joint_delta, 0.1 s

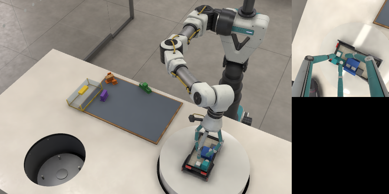R joints 103 11 -83 56 -103 92 53, 737 3 174, 29 -7 -95, -94 17 -30, 37, tips 0 -25 199, 21 12 200, -21 12 200. Torso joints 299. Base. Camera 1506 116 1374, -61 -28 -75, -39 92 -3

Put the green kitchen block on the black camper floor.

R477634521696511481640501t500499500i501500500m499500500 B500500500
